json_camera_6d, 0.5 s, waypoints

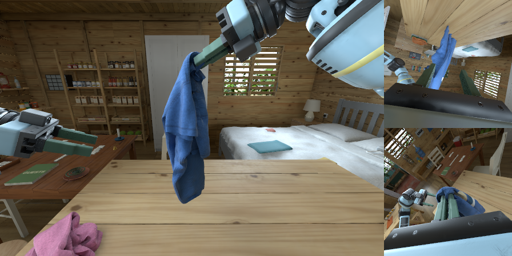R 21 -157 340, -79 32 52, 58 10 81, 5. L -239 38 334, 82 29 50, -43 -28 86, 60. Base. Head 0 18. Camera 1331, 0 -95 -31
{"right": {"position": [0.021, -0.157, 0.340], "rotation": [-0.203, -0.943, 0.265, 0.576, 0.104, 0.811], "gripper": 0.005}, "left": {"position": [-0.239, 0.038, 0.334], "rotation": [-0.384, 0.917, 0.105, -0.427, -0.277, 0.860], "gripper": 0.060}, "base": [0.000, 0.000, 0.000], "head": [0.002, 0.314]}

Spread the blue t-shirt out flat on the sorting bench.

{"right": {"position": [0.023, -0.143, 0.340], "rotation": [-0.044, -0.832, 0.553, 0.674, 0.384, 0.632], "gripper": 0.006}, "left": {"position": [-0.239, 0.038, 0.334], "rotation": [-0.386, 0.917, 0.105, -0.426, -0.278, 0.861], "gripper": 0.060}, "base": [0.000, 0.000, 0.000], "head": [0.002, 0.315]}
